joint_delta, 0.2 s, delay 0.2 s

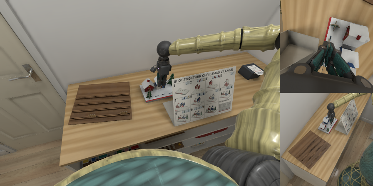R joints 120 65 44 112 102 74 -40, 627 -405 144, -13 3 -99, 98 -18 -13, 2. Torso joints 745. Base. Head -24 49. Camera 122 -32 741, 61 -26 -75, -40 -92 0

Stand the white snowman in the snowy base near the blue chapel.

R461514485445499491409498 T499 B500500500 E500500
